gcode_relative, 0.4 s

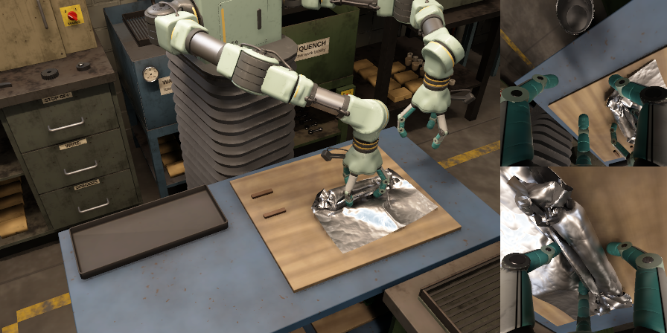R 605 17 34, 0 0 -100, -33 94 0, 76, tips 0 -45 147, 40 23 147, -40 23 146. L 603 241 123, 0 -1 -100, 98 -19 0, 83, tips 0 50 147, 43 -25 146, -42 -25 146. Camera 1253 -711 921, -65 40 -64, 55 83 -4

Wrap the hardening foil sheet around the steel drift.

T1 G91 G1 X-5.2 Y0.3 Z-0.2 A0.0 B0.0 C0.0 S56.5
T1 M100 (thumb) 0.0 8.2 0.1
T1 M100 (index) -7.7 -4.4 0.1
T1 M100 (middle) 7.3 -4.1 0.0
T2 G91 G1 X0.0 Y0.0 Z0.0 A0.0 B0.0 C0.0 S83.0
